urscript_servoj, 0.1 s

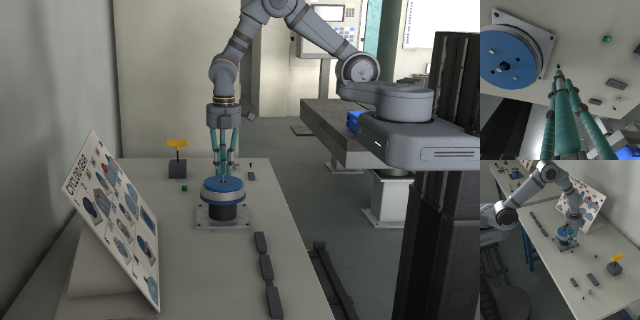R joints 56 -51 44 107 -9 34 -77, 514 -166 104, 0 0 -100, 89 -45 0, 20. Torso joints 827. Base. Camera 559 1097 532, -7 -95 -30, -100 7 2
servoj([0.9836, -0.8886, 0.7699, 1.8642, -0.1544, 0.5880, -1.3454])
rq_move(214)
set_torso([0.827])
set_base([0.000, 0.000, 0.0000])

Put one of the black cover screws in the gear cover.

servoj([0.9872, -0.8945, 0.8128, 1.8529, -0.1451, 0.5534, -1.4861])
